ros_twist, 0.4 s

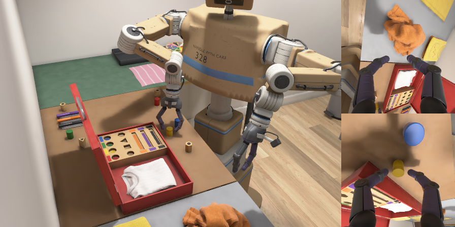R 279 -87 40, 23 11 -97, -44 90 0, 44, tips 0 -30 146, 0 30 146. L 452 352 186, 43 -4 -90, 89 -10 44, 40, tips 0 28 146, 0 -28 147. Base. Camera 1200 677 905, -64 -53 -55, -64 77 1

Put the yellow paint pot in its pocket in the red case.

right_twist: {linear: {x: 0.000, y: -0.001, z: -0.007}, angular: {x: 0.00, y: 0.00, z: 0.00}}
right_gripper: {position: 0.042}
right_thumb: {thumb_x: 0.000, thumb_y: 0.005, thumb_z: 0.000}
right_index: {index_x: 0.000, index_y: -0.006, index_z: 0.000}
left_twist: {linear: {x: 0.000, y: 0.000, z: 0.000}, angular: {x: 0.00, y: 0.00, z: 0.00}}
left_gripper: {position: 0.040}
left_thumb: {thumb_x: 0.000, thumb_y: 0.000, thumb_z: 0.000}
left_index: {index_x: 0.000, index_y: 0.000, index_z: 0.000}
cmd_vel: {linear: {x: 0.000, y: 0.000}, angular: {z: 0.000}}
